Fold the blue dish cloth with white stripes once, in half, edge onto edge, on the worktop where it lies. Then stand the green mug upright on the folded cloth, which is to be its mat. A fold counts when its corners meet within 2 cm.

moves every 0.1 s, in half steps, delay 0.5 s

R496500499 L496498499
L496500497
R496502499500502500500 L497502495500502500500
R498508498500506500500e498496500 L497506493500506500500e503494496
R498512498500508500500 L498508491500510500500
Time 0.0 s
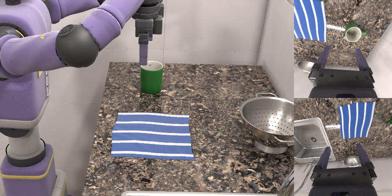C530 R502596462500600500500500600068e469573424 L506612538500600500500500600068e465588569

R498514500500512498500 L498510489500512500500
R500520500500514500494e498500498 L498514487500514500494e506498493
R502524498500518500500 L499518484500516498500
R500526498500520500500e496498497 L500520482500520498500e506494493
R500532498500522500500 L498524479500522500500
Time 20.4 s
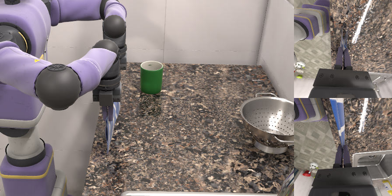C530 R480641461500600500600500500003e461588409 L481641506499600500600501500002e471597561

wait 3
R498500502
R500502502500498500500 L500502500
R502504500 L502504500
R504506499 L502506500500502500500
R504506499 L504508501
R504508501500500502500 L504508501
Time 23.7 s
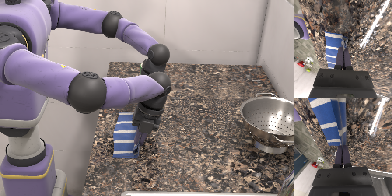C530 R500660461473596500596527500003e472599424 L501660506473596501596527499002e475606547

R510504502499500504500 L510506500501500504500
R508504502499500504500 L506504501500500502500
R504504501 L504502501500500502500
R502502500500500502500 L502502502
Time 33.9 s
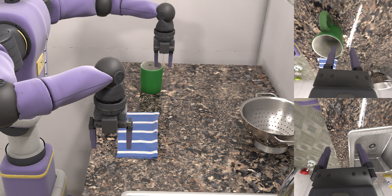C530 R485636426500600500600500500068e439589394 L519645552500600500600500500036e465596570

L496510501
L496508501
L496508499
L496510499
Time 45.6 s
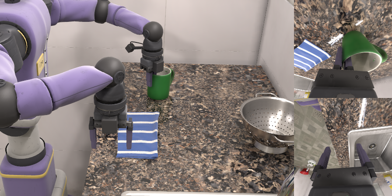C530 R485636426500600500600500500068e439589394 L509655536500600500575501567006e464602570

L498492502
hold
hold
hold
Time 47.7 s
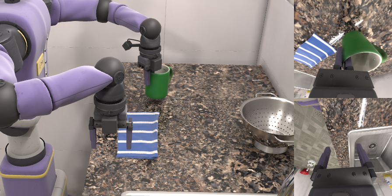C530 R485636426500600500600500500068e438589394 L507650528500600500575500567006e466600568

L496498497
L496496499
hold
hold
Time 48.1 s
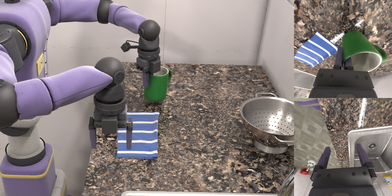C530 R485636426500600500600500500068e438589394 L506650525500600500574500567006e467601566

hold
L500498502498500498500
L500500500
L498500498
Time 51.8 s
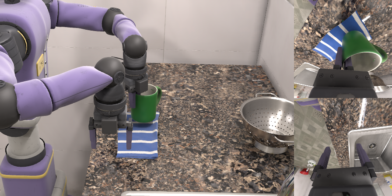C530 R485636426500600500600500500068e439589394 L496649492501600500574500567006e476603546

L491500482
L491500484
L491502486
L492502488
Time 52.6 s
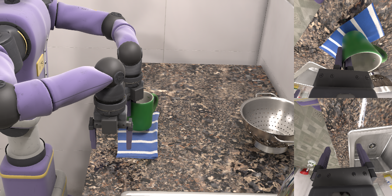C530 R485636426500600500600500500068e439589394 L493651482501600500575500567006e477604537

L495498495
L495498497
hold
L496498501
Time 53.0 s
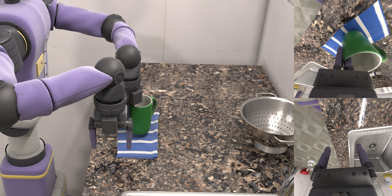C530 R485636426500600500600500500068e439589394 L492652480500600500574500567006e477605535

L498498502
hold
hold
hold
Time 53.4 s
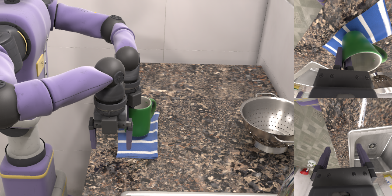C530 R485636426500600500600500500068e439589394 L492652478501600500574500567006e477605533

hold
L498500502
L498502502
L497502504
L497502504
hold
L496500501
hold
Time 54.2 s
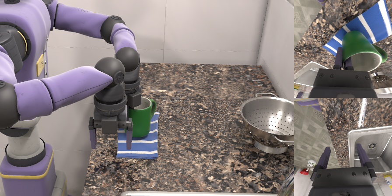C530 R485636426500600500600500500068e439589394 L492652478501600500575500567006e477605533

L497500504
hold
L497500504
hold
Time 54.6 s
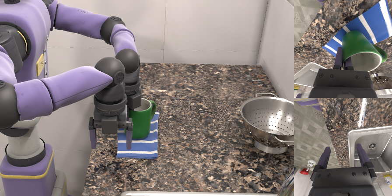C530 R485636426500600500600500500068e439589394 L492653478501600500575500567006e477606533

L498498502
L498498502
L497500504
L497500504
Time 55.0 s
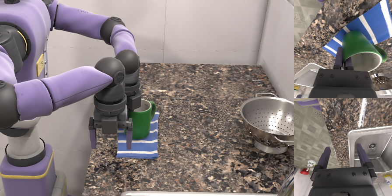C530 R485636426500600500600500500068e439589394 L492654478501600500575500567006e477606533

L497496504
hold
L498498502
L498498502
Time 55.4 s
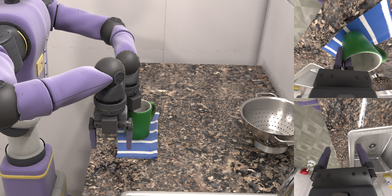C530 R485636426500600500600500500068e439589394 L492655478501600500575500567006e477606533

hold
hold
hold
hold
L498500502500500500514
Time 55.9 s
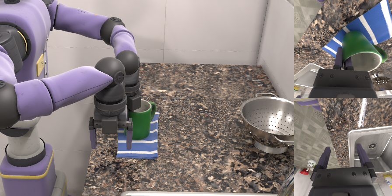C530 R485636426500600500600500500068e439589394 L492655478501600500574500567006e477606533

L498500502500500500506
hold
hold
L497498504500500500521
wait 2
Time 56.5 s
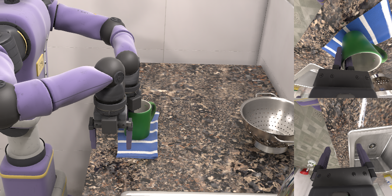C530 R485636426500600500600500500068e439589394 L492655478500600500574500567016e477606533

hold
hold
hold
hold
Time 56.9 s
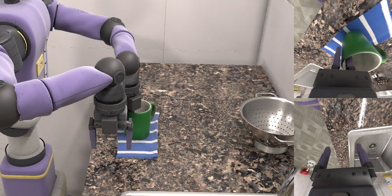C530 R485636426500600500600500500068e439589394 L492655478500600500575500567013e477606532

hold
L497500504
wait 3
L498494502
L498490502
L497484504
L497478504
L498474502
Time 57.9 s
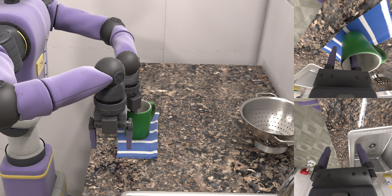C530 R485636426500600500600500500068e439589394 L492655478500600500575500567033e477606533

L496470501
L496464501
L497462504
L497464504
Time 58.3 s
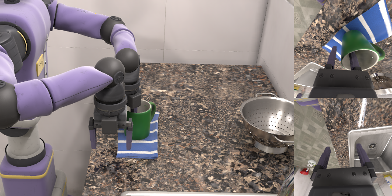C530 R485636426500600500600500500068e439589394 L492652478500600500575500567033e477605533

L498464502
L498464502
L497466504500500500535
L496466509
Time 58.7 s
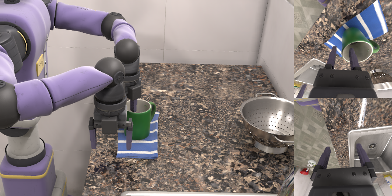C530 R485636426500600500600500500068e439589394 L492646478500600500575500567033e478602533

L496468518
L496472530e501476525
L494474542e499468536
L493476552
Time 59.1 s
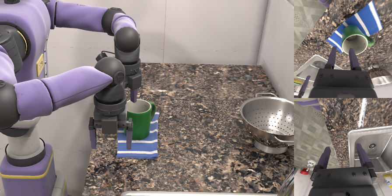C530 R485636426500600500600500500068e439589394 L492638478500600500574500567033e478599532

L493482562
L492488570
L493490574
L491492576
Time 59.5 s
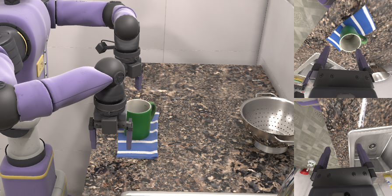C530 R485636426500600500600500500068e439589394 L491631483501600500575500567068e479594536

L489496575
L489498571
L492500568
L494500560
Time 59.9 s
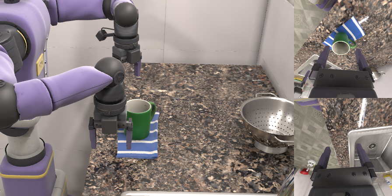C530 R485636426500600500600500500068e439589394 L490628496501600499575500567068e476591548

L495500554
L494500542
L494500529
L496500520
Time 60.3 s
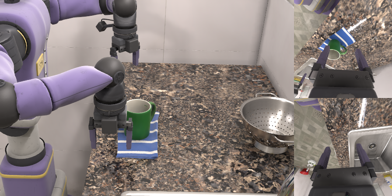C530 R485636426500600500600500500068e439589394 L489627512501600499575500567068e471592562

L498500512500500500500
hold
hold
hold
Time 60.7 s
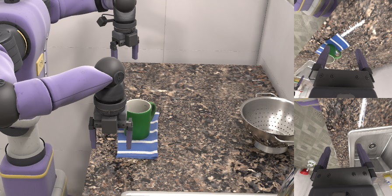C530 R485636426500600500600500500068e439589394 L488627522501600500575500567068e464593571

hold
hold
hold
hold
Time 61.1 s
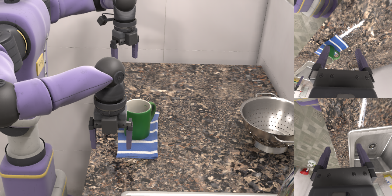C530 R485636426500600500600500500068e439589394 L488627524500600499575500567068e463593573

hold
hold
hold
hold
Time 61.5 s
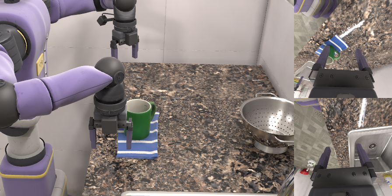C530 R485636426500600500600500500068e439589394 L488627524500600500575500567068e463593572

hold
hold
hold
hold
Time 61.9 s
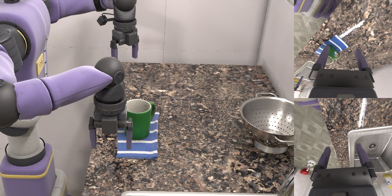C530 R485636426500600500600500500068e439589394 L488627524500600500575500567068e463593572

done
